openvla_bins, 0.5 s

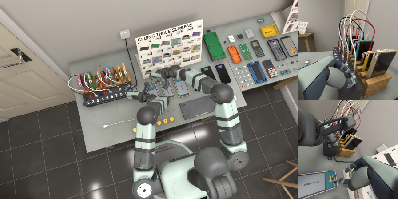R 30 -116 1210, -11 41 91, -85 -51 13, 11, tips 12 23 104, 13 56 105, 5 36 62, -8 34 55. L -126 -77 1224, -28 -59 76, 94 -31 11, 5, tips 12 -25 105, 13 -49 106, 6 -37 55, -8 -35 49. Base. Camera 1253, 2 -26 -96

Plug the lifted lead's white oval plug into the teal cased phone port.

128 128 128 128 128 128 33 128 128 128 128 128 128 128 128 128 128 128 128 128 128 126 128 128 128 0 128 126 127 129 130 127 128 127 127 128 128 127 128 128 128
